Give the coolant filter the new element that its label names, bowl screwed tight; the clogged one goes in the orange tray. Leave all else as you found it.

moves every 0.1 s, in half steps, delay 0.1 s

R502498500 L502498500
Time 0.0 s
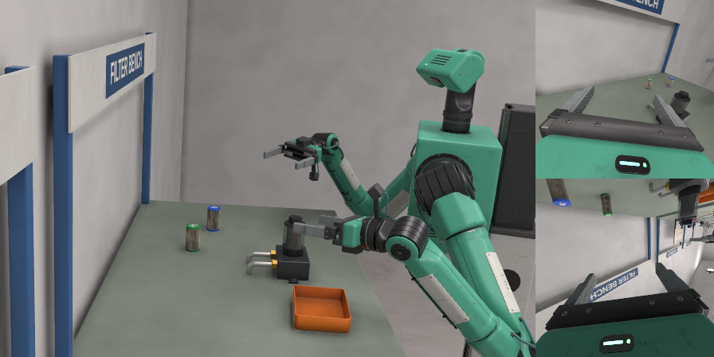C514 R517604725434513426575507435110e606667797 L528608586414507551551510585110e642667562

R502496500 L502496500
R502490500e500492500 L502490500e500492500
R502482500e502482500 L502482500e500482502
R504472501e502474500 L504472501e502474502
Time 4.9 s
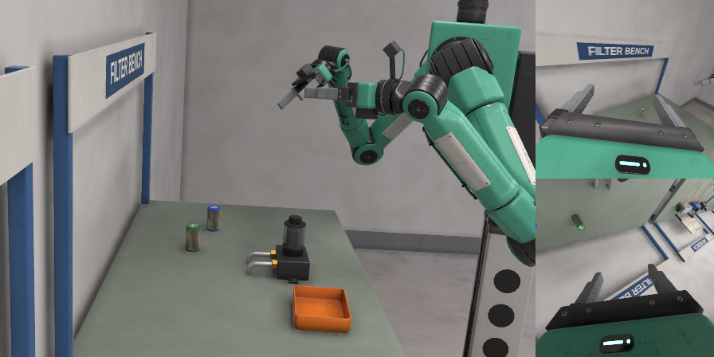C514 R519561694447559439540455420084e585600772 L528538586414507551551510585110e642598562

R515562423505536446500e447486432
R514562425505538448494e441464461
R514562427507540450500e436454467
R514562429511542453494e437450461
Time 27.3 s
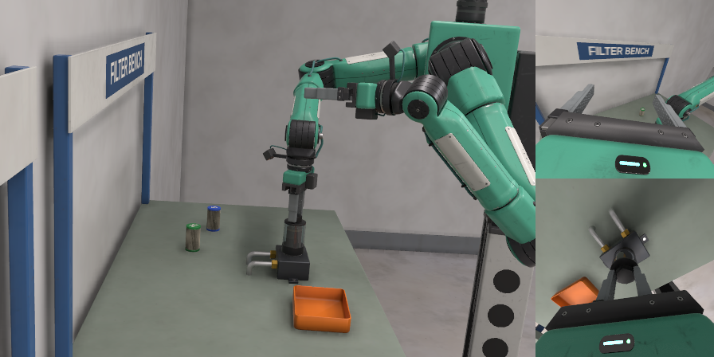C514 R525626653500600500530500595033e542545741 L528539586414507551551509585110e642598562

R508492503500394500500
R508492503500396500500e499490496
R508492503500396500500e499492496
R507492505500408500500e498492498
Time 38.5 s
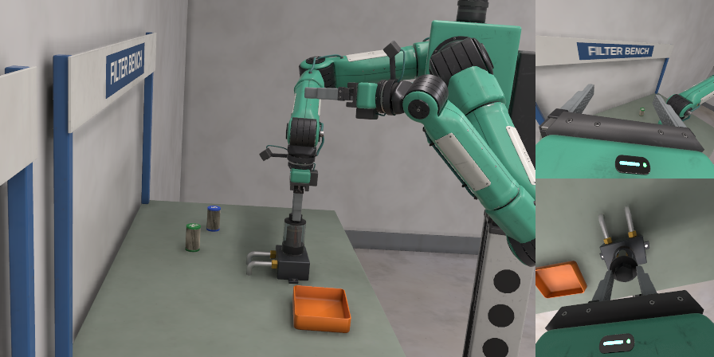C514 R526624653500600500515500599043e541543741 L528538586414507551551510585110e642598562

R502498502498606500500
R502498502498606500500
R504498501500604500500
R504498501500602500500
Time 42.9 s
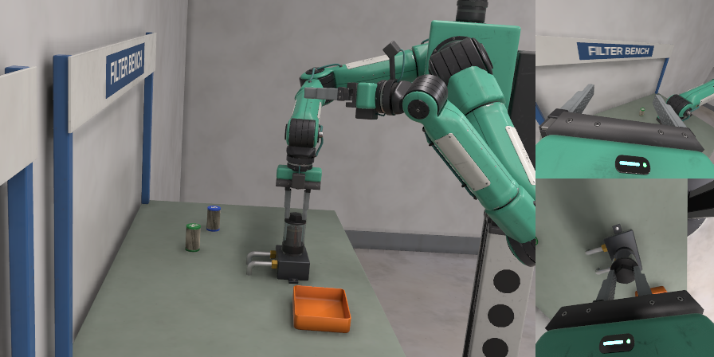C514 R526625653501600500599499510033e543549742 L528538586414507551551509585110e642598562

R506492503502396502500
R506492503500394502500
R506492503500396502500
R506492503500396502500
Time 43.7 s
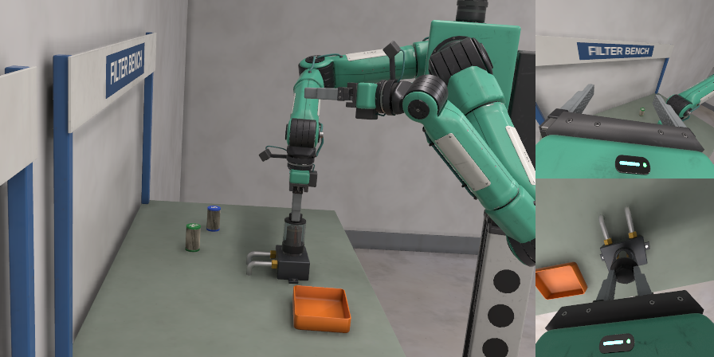C514 R526625653500600500495500600033e541541740 L528538586414507551551509585110e642598562

R504496503500396498500
R500498502500414500500
R500498502500436500500
R502498500500464500500
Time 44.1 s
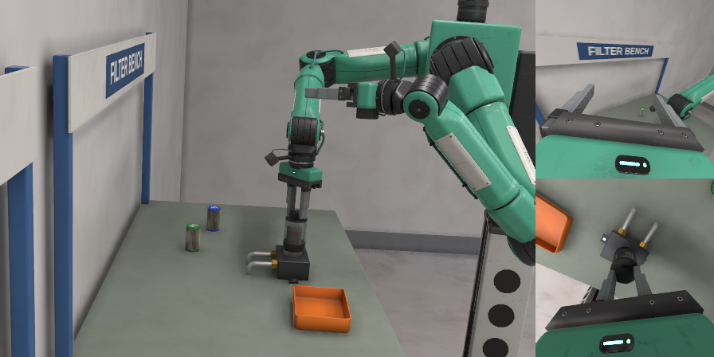C514 R526624654500600500429500570033e540538740 L528538586414507551551510585110e642598562

R504498501500488500500
hold
hold
R502478502 L502514514496504497500
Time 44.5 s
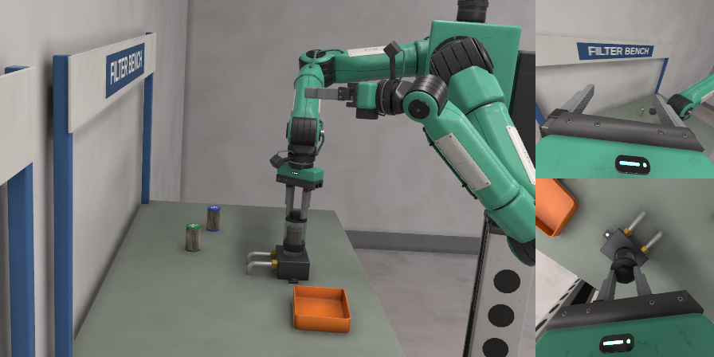C514 R526624653500600500418500558033e540538740 L528538586414507551551510585110e642598562

R502458502 L502536531493510493493
R502438502 L502556547489516488500
R502422502 L502570559486520486487
R501416506500500502500 L501580565484524486500
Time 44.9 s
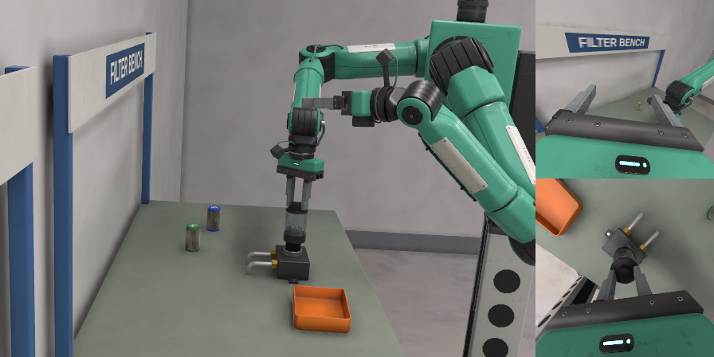C514 R526616653500600500419500558033e540533741 L528546592419514556558511581103e643598563

R504420515499500504500 L502584569484524484495
R508442544498500512500 L506584572482522481500
R510466574497500520500 L508584572482524481495
R513484593497500524500e513476593 L506582572482524483500
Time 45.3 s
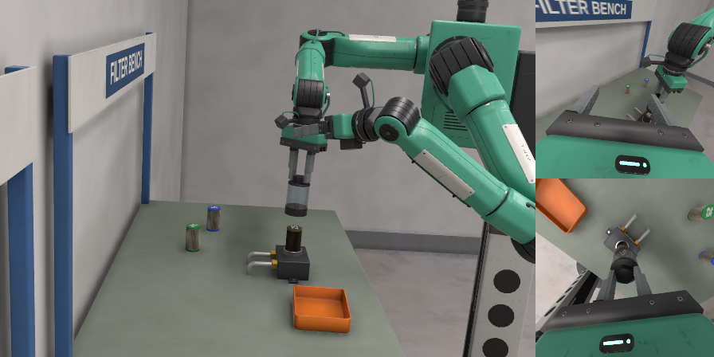C514 R527600658495600499419496558033e539522748 L527565607432530567572512568092e644596560

R513494597494500525500 L504582569482522483495
R513500595494500525500 L505582565482524483500
R515500595496500526500 L505584563484524482494
R515500597496500526500 L504584561482522481500
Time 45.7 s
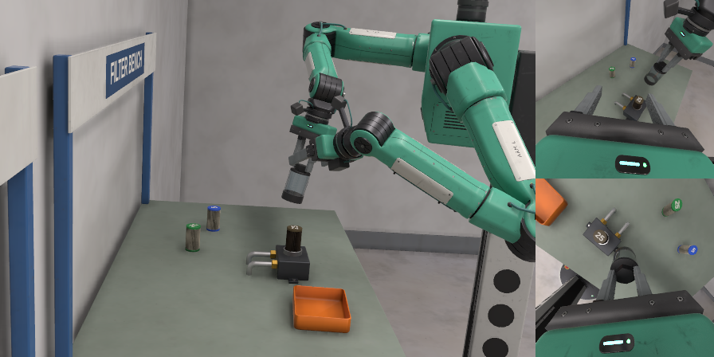C514 R529598681473596495421481559033e545517775 L528586625453549573586509549076e633593553

R515500597496500526500 L506582561482522483496
R515498597496500526500 L504584559486522486500e434516499
R515498597494500525500 L503588553488518486500e444524512
R513498593494500525500 L502586545489514490500e459524519
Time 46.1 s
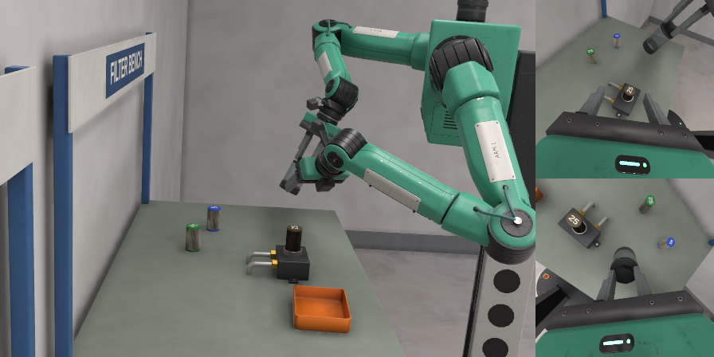C514 R531598700456590492426469559033e553516791 L528603637470561573594504535072e622595551

R514498585497500524500 L501582535491510493500
R512498562498500518500 L501564522
R508498542498500512500 L502546512498502498497
R505498521499500506500 L501522504500500500497
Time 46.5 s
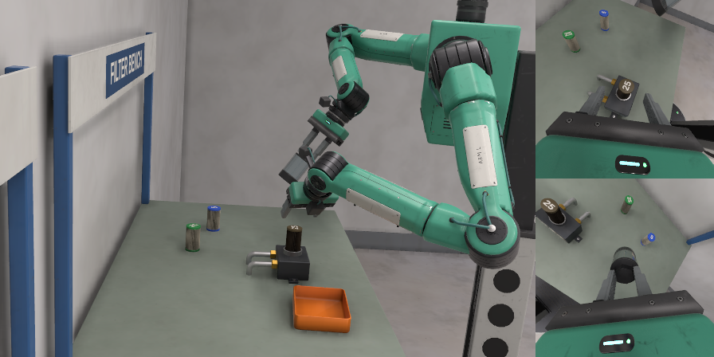C514 R533598719441580489432458560033e569520811 L528622646480567571596500527072e617600556

hold
hold
hold
L502498500
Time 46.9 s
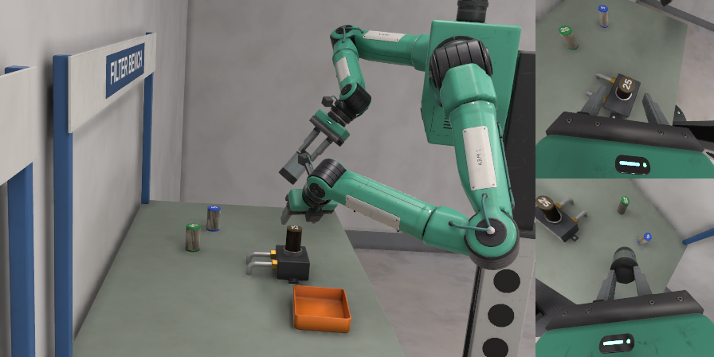C514 R534598721440579489433457560033e570520812 L528624646480567572596500527069e617600556

R502498502
R502498502500500502500
hold
hold
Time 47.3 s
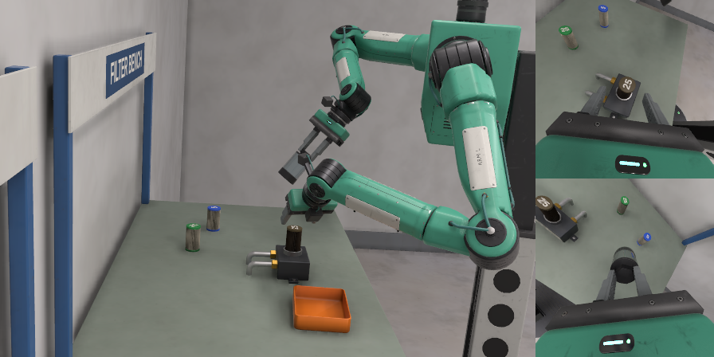C514 R534598721439579489433457560033e570520812 L528624646479567571596500527069e617600556

hold
hold
L504498501
L504496501
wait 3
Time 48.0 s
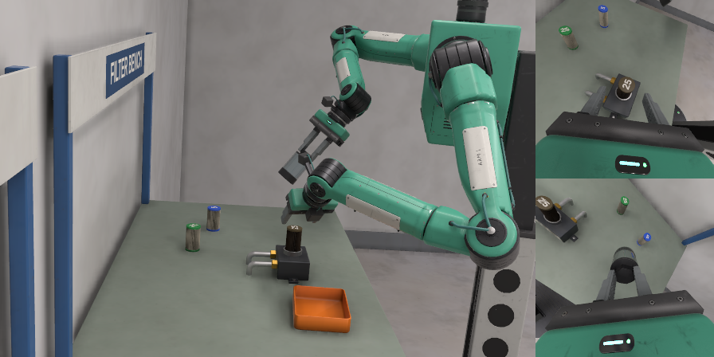C514 R534598721439579489433457560033e570520812 L528623646479567571596500527069e617600556

L500514512
L499532524500500500497
L498542532
L495548538500500500497
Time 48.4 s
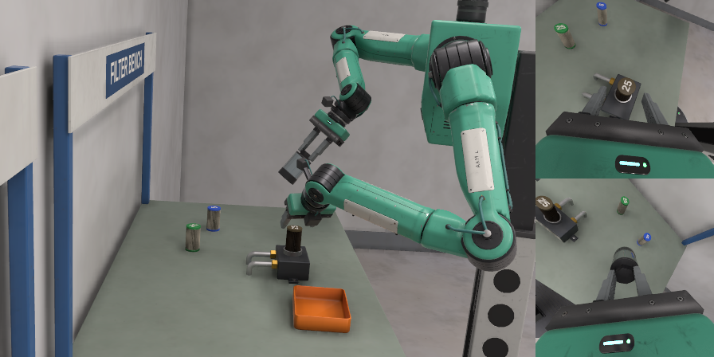C514 R534598721439579489433457560033e570520812 L527630651480567572596500527066e616603560

L494552540e492530543
L495552538e496528544
L498542532
L499532524
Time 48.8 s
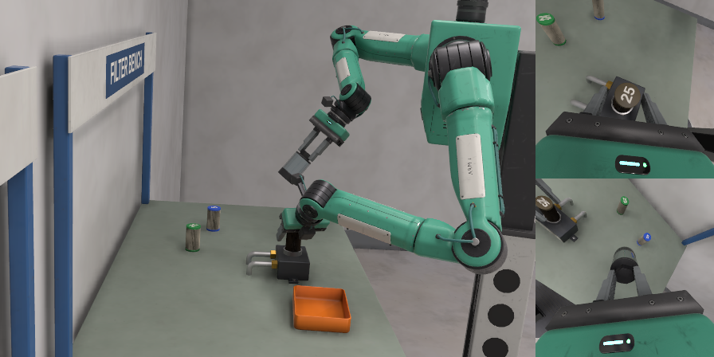C514 R534598721439579489433457560033e570520812 L526639659480567572596500527063e616607567

L500516514
L501504504
hold
L502498498500500500460
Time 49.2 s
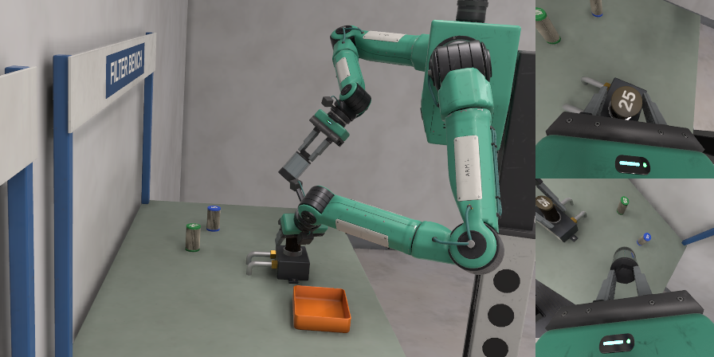C514 R534598721439579489433457560033e570520812 L526643661480567572596500527063e615609570

L502498500500500500460
L502498500500500500460
L502498500500500500461
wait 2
L502480500
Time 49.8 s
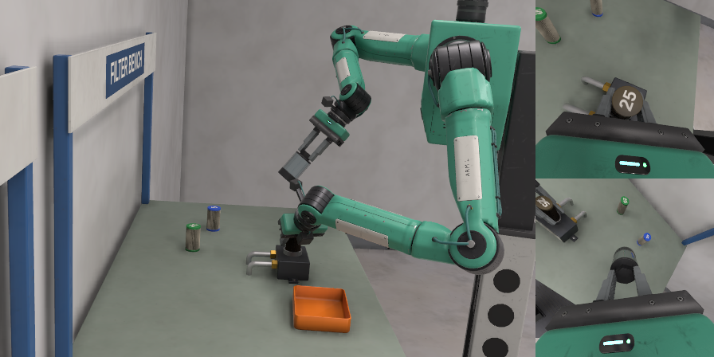C514 R534598721439579489433457560033e570520812 L526643661480567572596500527038e615609570

L502460500
L502448500
L502442498
L505444478500494500500e506494489
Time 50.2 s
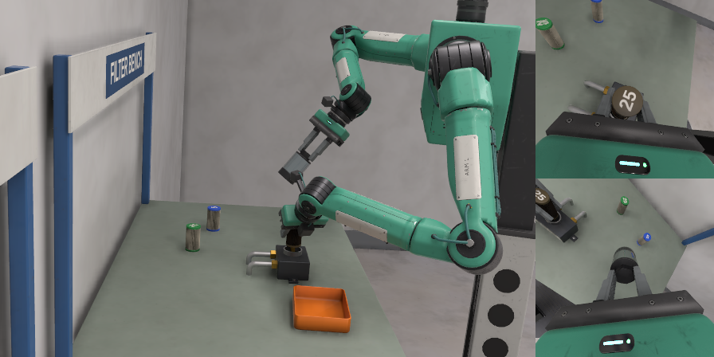C514 R534598721439579489433457560033e570520812 L526636661480567572596500527038e614608568

L506454454500484500500
L512476429500476500500
L514494411500470502500
L514500403500468502500
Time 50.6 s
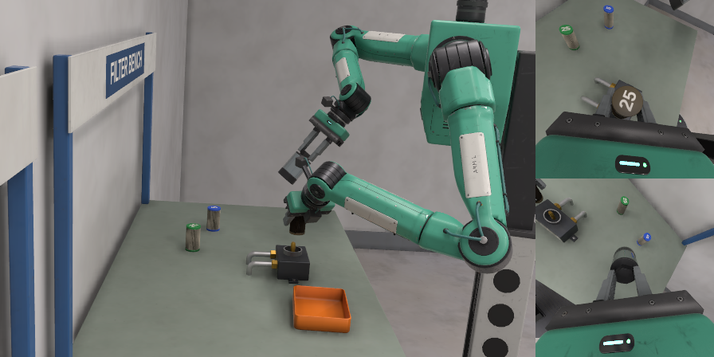C514 R534598721439579489433457560033e570520812 L527627649470567568591500541038e625603562

L512502403500468502500
L512504403500466502500
L514504401498466500500
L514502401498466500500e575474511
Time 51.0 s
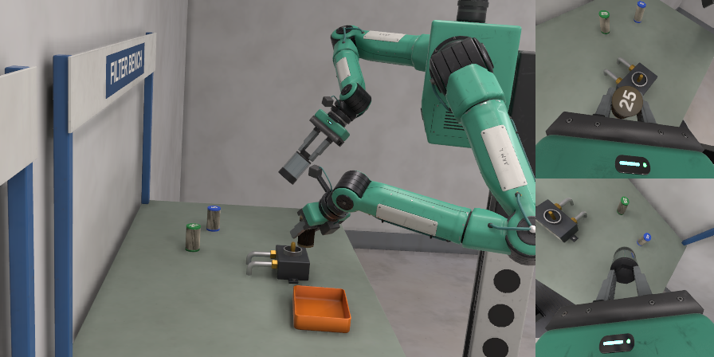C514 R534598721439579489433457560033e570520812 L529627629455566560580500560038e639597559

L514502401500466502500e570476518
L514508399500468502500e564478519
L514516403500468500500e554482522
L512534417500472500500
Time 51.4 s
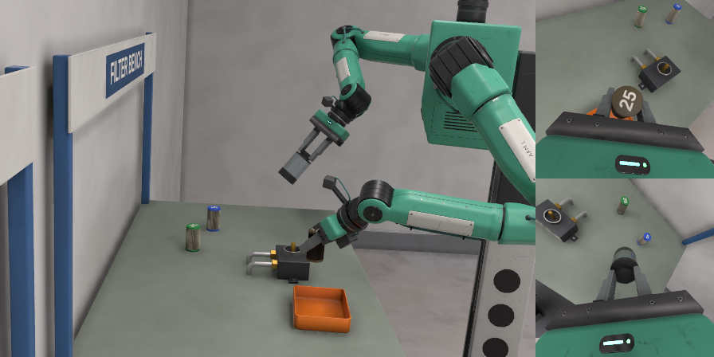C514 R534598721439579489433457560033e570520812 L532629604441567545561500580038e658590563

L511550437500478502500
L507550463
L504538484498494500500
L503520496
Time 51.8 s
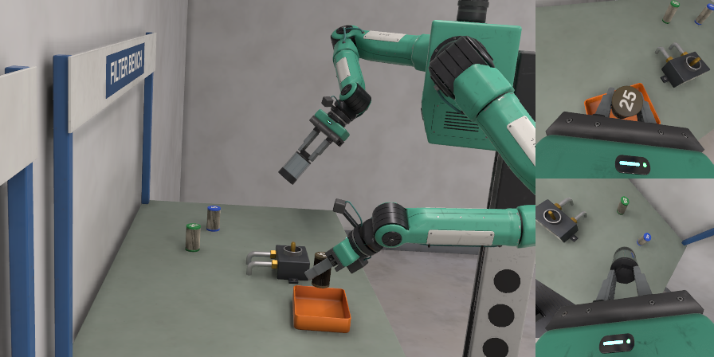C514 R534598721439579489433457560033e570520812 L534639593435566537550500587038e662590567

L502506500
hold
hold
L502512500
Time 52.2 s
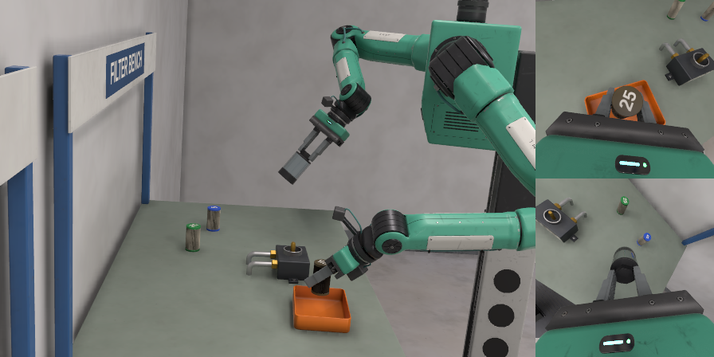C514 R534598721439579489433457560033e570520812 L534641592435567536549500587038e662590567

L502528500
L502538500
L502542498
L504538499
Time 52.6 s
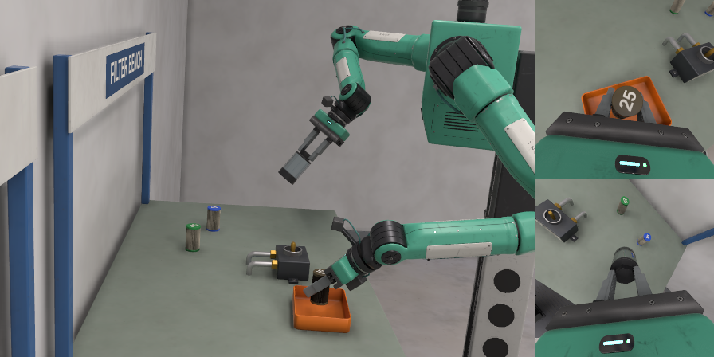C514 R534598721439579489433457560033e570520812 L534648593435567536549500587038e661591568

L504528499
L502520500
L502512500
hold
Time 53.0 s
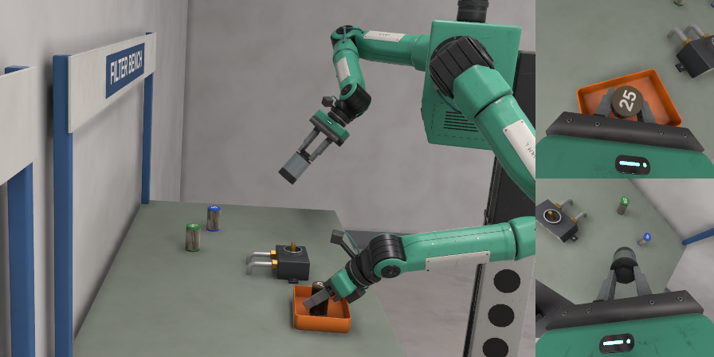C514 R534598721439579489433457560033e570520812 L534654592435567536549500587038e660593569

hold
L502498500
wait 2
L502500500
L502502500
L502502500
